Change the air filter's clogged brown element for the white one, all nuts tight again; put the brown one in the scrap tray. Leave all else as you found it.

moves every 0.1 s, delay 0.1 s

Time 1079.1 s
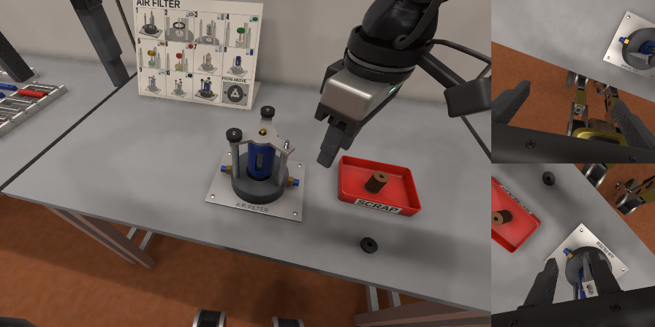C551 R534558302499600500430500429042e602500279 L449531307500600500600500491110e395478259 E505550

R512505494500483500500
R512506494500483500500
R512506494500483500500
R511506495500483500500
R510506495500483500500e508504492
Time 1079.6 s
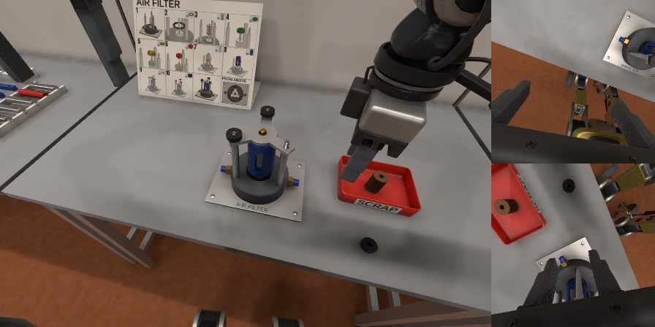C551 R541561299499600500456500410042e609505275 L449531307500600500600500491110e395478259 E505550

R509507495500483500500
R510507494500483500500
R509507493500484500500
R509507493500484500500
R509507494500483499500
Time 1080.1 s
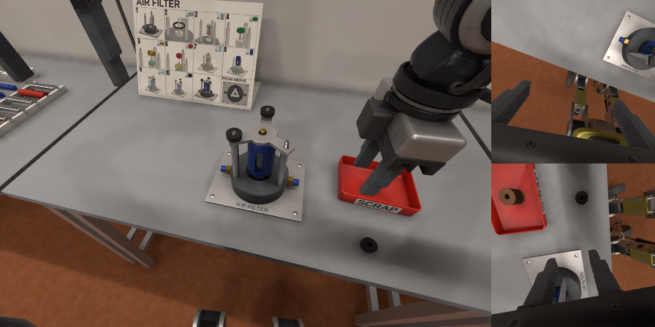C551 R546565295499600500486500401042e613508270 L449531307500600500600500491110e395478259 E505550

R509507494500483499500
R508508494500483500500
R508509493500483500500
R508509493500483500500
R508510493500483500500
